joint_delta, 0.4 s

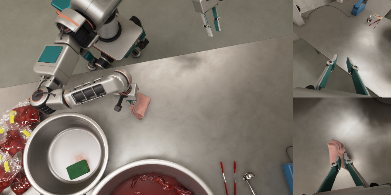R joints 140 72 -93 119 -122 121 69, 544 -399 83, 18 0 -98, -87 -46 -16, 10. L joints 137 34 -85 110 -129 93 32, 685 95 192, 63 -22 -74, -33 -94 0, 36. Torso joints 128. Camera 748 -588 1219, -14 21 -97, 83 55 0

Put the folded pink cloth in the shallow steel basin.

R499500508500496506492496 L501498504493505505494500 T502
